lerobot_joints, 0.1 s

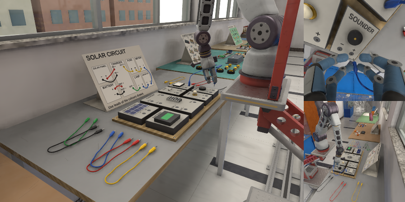R joints 22 35 141 -54 19 90, 496 -179 92, -22 -20 -95, 53 -85 6, 22, tips 18 -20 130, 18 18 128, -18 13 146, -18 -10 144. Torso joints 498. Base. Camera 128 991 451, 51 -78 -37, -84 -54 -1
{"j1.pos": 22.0, "j2.pos": 34.6, "j3.pos": 141.1, "j4.pos": -53.7, "j5.pos": 19.4, "j6.pos": 89.6, "grip.pos": 17, "thumb_x.pos": 18.4, "thumb_y.pos": -19.8, "thumb_z.pos": 130.5, "index_x.pos": 18.4, "index_y.pos": 18.2, "index_z.pos": 127.9, "middle_x.pos": -18.4, "middle_y.pos": 13.2, "middle_z.pos": 145.6, "ring_x.pos": -18.4, "ring_y.pos": -10.0, "ring_z.pos": 144.2, "t1.pos": 498.1, "forward.pos": 0.0, "left.pos": 0.0, "turn_left.pos": 0.0}

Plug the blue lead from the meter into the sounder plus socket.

{"j1.pos": 18.3, "j2.pos": 37.2, "j3.pos": 139.9, "j4.pos": -56.4, "j5.pos": 23.2, "j6.pos": 101.4, "grip.pos": 18, "thumb_x.pos": 18.4, "thumb_y.pos": -20.5, "thumb_z.pos": 130.3, "index_x.pos": 18.4, "index_y.pos": 17.4, "index_z.pos": 127.9, "middle_x.pos": -19.4, "middle_y.pos": 4.6, "middle_z.pos": 142.5, "ring_x.pos": -18.4, "ring_y.pos": -2.4, "ring_z.pos": 140.8, "t1.pos": 498.1, "forward.pos": 0.0, "left.pos": 0.0, "turn_left.pos": 0.0}
